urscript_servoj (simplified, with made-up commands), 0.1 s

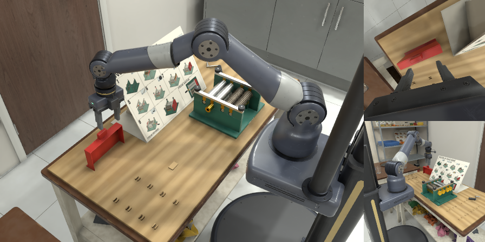R joints -22 61 43 4 74 34, 639 253 926, 0 8 -100, -23 -97 -8, 62. Torso joints 505. Base. Camera -15 927 1791, 35 -64 -69, -87 -49 1
servoj([-0.3839, 1.0663, 0.7553, 0.0780, 1.2865, 0.5990])
rq_move(112)
set_torso([0.505])
set_base([0.000, 0.000, 0.0000])

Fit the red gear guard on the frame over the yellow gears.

servoj([-0.4158, 1.1478, 0.5940, 0.0228, 1.3857, 0.5338])
